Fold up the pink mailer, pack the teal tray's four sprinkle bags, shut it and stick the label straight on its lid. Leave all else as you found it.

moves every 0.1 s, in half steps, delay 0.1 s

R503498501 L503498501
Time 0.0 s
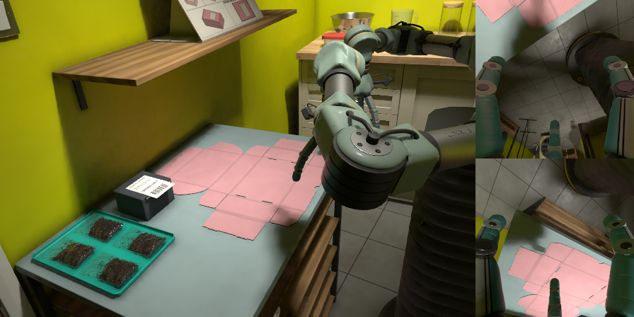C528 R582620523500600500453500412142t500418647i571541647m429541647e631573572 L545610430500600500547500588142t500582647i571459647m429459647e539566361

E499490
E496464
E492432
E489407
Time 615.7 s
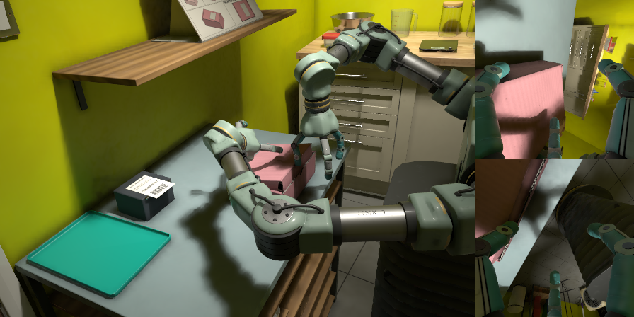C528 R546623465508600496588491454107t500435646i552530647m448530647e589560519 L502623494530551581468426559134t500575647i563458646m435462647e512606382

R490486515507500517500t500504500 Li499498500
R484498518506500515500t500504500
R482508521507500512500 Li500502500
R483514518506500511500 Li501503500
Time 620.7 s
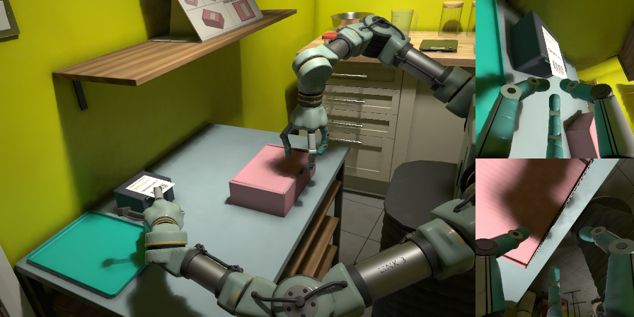C528 R536621473496600502588505452078t500452647i540523647m460523647e591557519 L441633446474521594494402520014t500516645i513492644m487493645e518626354

R436470537498504496500t500511500i490494500m510494500 L493510529t500495498i494504497m507504497
R437480534499506498500t500512500i496497500m505498500 L494506531t500507504i508495505m492495505
R436486537499506498500t500511500i496498500m504498500 L492500532
R433490541t500505498i492495498m508495498 L493496533t500506503
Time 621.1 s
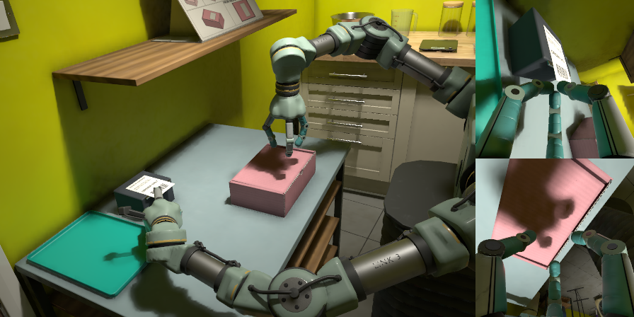C528 R523616480498600501586502450056t500463647i531518647m470518647e588556514 L439636451474521594495402520009t500514645i511494644m490494644e517627360

R430492543499504498500t500502500i498499500m501499500 L495494532
R430494543499504498500t500501500 L497492529
R433498543499504498500 L499492523
R443500538500504500500m499501500 L500494513
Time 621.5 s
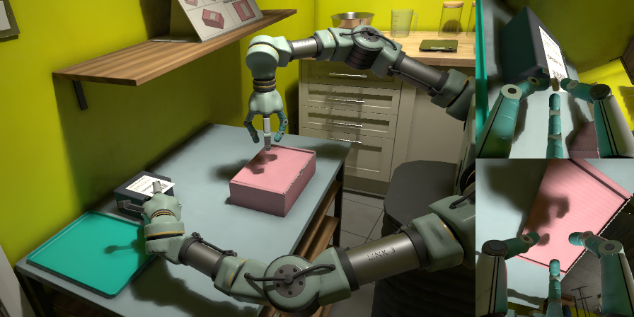C528 R510615487500600500585500447049t500467647i528516646m472516647e580560505 L438635457474521594495402520019t500518647i515491647m485491647e516626366

R457500530
R476498518 L504496503
hold
hold
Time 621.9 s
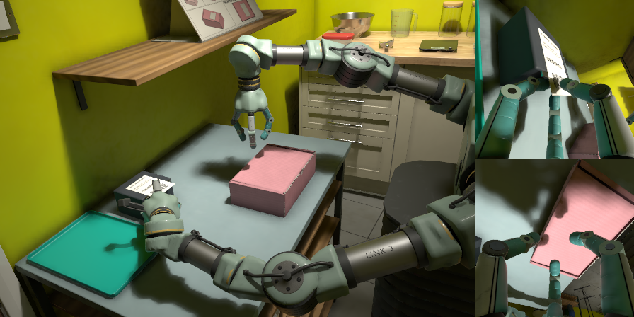C528 R502615492500600500584500446050t500467647i528516647m472516646e572568493 L437635458474521594494402520019t500518647i515491647m485491647e515626368

hold
hold
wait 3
L507494501
hold
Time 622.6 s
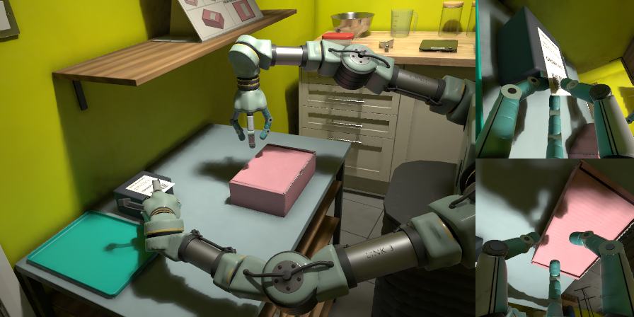C528 R502615492500600500584500446050t500467647i528516647m472516646e572569491 L437635458474521594495402520019t500518647i515491647m485491647e515626368

hold
hold
L504498503t500495500i496502500m504502500
Lt500494500m505503500
L505498504t500494500i495503500m505503500
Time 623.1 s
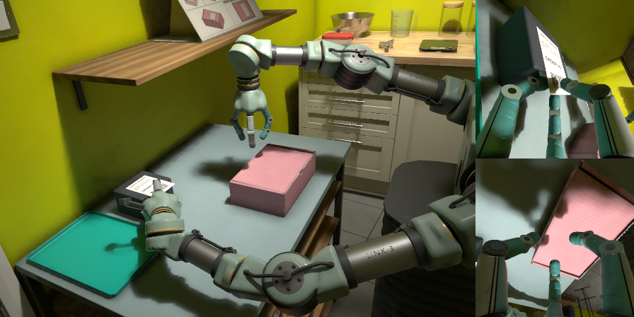C528 R502615492500600500584500446050t500467647i528516647m472516646e572569491 L437635458473521594495402520018t500517647i515491647m486492647e516626368

L505496504t500494500i495503500m505503500
Lt500494500i495503500m505503500
Lt500500499i495503499m505503499
Lt500501499i495503500m505503500
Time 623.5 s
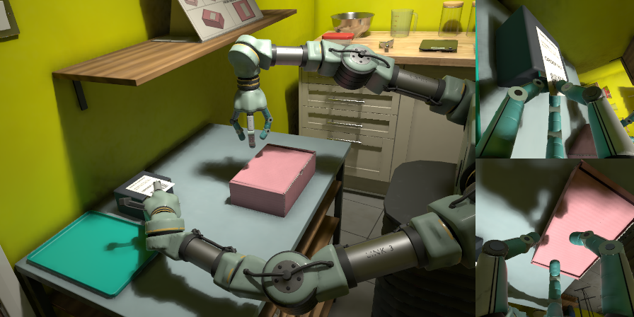C528 R502615492500600500584500446050t500467647i528516647m472516646e572569491 L437635459473521594495402520004t500510648i509495647m492495647e515626368

Lt500494497i496503497m505503497
Lt500485494i487507491m514508490
Lt500479489i479511484m521512483
Lt500478487i478512482m523513481
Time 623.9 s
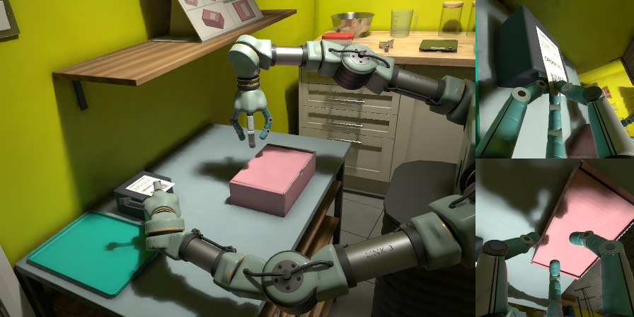C528 R502615492500600500584500446050t500467647i528516647m472516646e572569491 L437635459473521594495402520000t500509647i506497646m494497647e515626369

Lt500480488i478512483
hold
Lm522513482
L504496498
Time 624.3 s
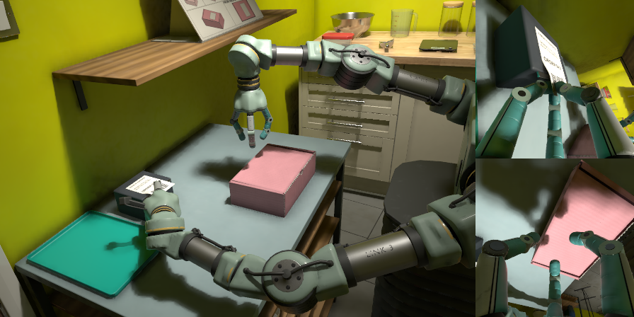C528 R502615492500600500584500446050t500467647i528516647m472516646e572569491 L437635459473520594495402520000t500508647i506498645m495497646e515626369

L504494500
L504490498
L505484497
L505482497
